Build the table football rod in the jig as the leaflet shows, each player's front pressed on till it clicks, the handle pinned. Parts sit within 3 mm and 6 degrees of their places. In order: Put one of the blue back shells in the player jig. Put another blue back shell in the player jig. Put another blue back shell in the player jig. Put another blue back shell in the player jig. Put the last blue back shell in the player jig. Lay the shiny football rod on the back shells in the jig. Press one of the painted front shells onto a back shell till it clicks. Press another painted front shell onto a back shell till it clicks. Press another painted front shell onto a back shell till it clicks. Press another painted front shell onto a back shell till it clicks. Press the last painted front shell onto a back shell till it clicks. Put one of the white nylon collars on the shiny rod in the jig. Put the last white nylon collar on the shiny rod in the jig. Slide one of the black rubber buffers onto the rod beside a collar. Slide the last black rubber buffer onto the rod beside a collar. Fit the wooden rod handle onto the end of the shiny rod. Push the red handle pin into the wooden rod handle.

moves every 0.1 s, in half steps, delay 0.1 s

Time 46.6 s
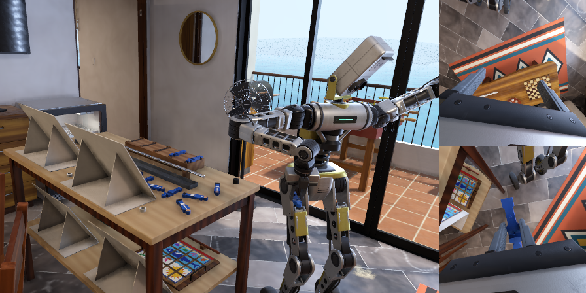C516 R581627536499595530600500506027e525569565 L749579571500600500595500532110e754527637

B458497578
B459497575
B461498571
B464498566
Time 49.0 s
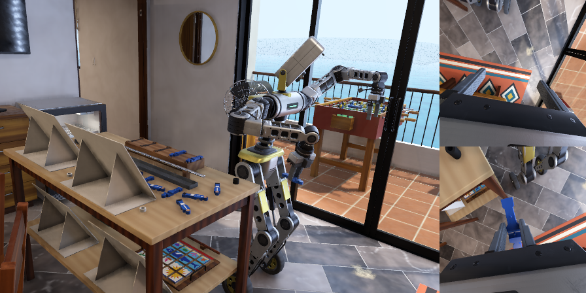C516 R581627591483595525583500556027e519569588 L707579708500600500565500576110e674526772

B433499505
B437500505
B441500504
B448500504
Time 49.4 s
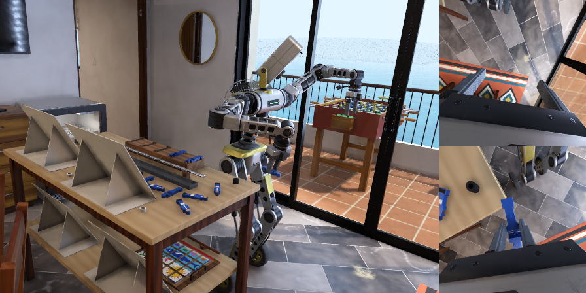C516 R562627609483595525582500557027e500569605 L686579727500600500564500577110e652526791

B455500503
B463500503
B472500502
B483500501
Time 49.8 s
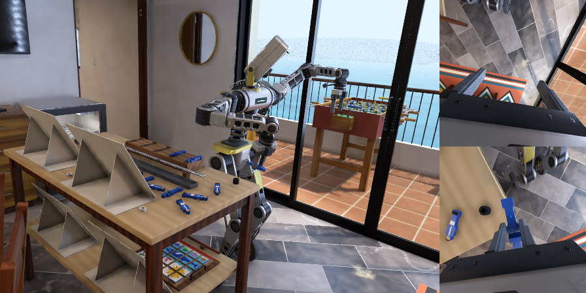C516 R550627620483595524581500558027e488569615 L673579739500600500563500578110e638526802

B493500500
B499500497
B501500491
B500500482
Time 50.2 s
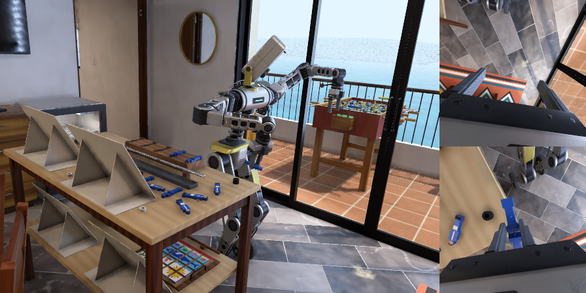C516 R548627621483595525582500558027e486569616 L672579739500600500563500577110e637526803

B499500474
L500500498 B499500466
L500500498 B500500459
B500500452
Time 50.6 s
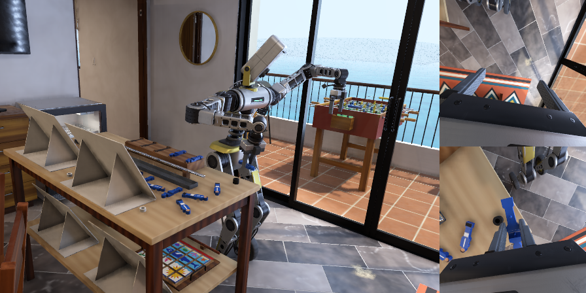C516 R538627620485595526586500550027e477569620 L671579728500600500570500572110e642526796

R498500500 B500500446
B500500440
L498500498 B500500435
B500500430
